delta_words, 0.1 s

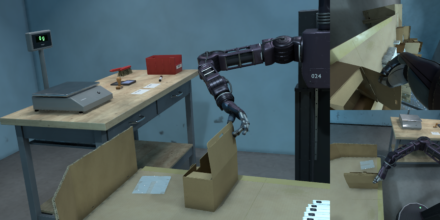R 201 465 1360, -32 74 -59, 90 4 -44, 0, tips 13 32 105, 18 42 103, 3 40 102, -10 79 102, -23 84 88. Camera 640, -2 26 97, 100 8 0

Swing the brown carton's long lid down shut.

R left 6 down 1 away 4 tipnear 3 tipright 6t501516494i500490495m501493495l500500500
